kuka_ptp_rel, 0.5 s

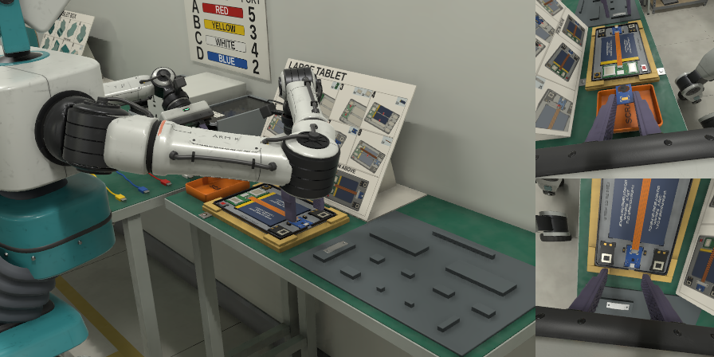R joints 71 48 -68 99 78 -98 -34, 477 -254 59, 1 0 -100, 99 -15 1, 63. L joints 61 34 -59 69 -70 78 -74, 535 83 61, -11 -75 -65, -99 14 0, 31. Torso joints 282. Base. Camera -445 -1085 654, 65 65 -39, 69 -72 -7

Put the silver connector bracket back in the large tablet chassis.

R: PTP_REL {A1 -4.21, A2 11.17, A3 1.72, A4 0.53, A5 0.60, A6 4.06, A7 -10.19}
L: PTP_REL {A1 0.00, A2 -0.04, A3 0.00, A4 -0.11, A5 0.01, A6 0.03, A7 -0.06}
L: GRIP(26.2)
